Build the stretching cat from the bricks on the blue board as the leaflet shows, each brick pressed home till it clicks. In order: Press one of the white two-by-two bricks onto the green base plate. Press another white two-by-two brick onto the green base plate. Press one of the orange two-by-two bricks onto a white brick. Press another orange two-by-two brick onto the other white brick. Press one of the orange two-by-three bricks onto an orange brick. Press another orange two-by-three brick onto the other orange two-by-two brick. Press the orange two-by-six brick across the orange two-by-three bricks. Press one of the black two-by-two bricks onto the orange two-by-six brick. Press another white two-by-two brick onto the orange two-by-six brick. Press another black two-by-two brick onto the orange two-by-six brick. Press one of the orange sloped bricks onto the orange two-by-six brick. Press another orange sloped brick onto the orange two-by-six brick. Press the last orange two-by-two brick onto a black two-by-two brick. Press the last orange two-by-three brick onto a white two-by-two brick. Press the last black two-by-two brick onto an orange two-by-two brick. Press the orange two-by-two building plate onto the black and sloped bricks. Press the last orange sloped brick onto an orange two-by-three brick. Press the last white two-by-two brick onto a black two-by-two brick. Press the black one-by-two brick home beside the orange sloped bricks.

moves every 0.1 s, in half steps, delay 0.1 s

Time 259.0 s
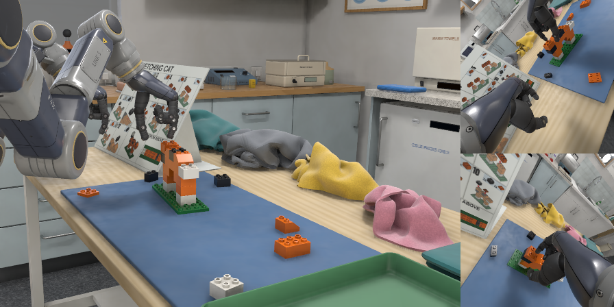C513 R467551524500600500592500539024t515519625i515574626m506543574r490541566l479539560e436544449 L422555557501600500400501500025t515481624i515425625m506456574r490460566l479461559e372562518

hold
R498500496
R496504495
R496508495
R498508496
R499508498
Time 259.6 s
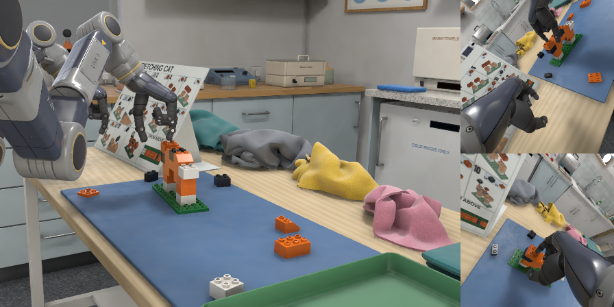C513 R466552524500600500592500539024t515519625i515574626m506543574r490541566l479539560e435545448 L422555557501600500400501500025t515481624i515425625m506456574r490460566l479461559e372562518

R499508498
R498508496
R498510496
R500512496
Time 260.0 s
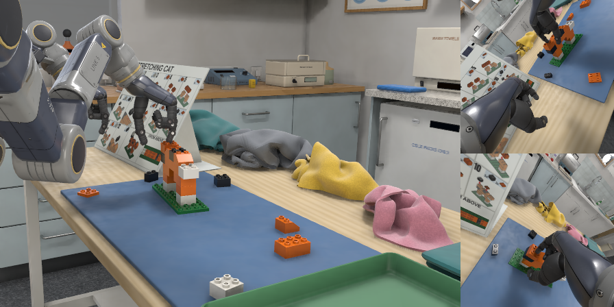C513 R466554524501600501592499539024t515519625i515574626m506543574r490541566l479539560e435546447 L422555557501600500400501500025t515481624i515425625m506456574r490460566l479461559e372562518

hold
hold
hold
hold
hold
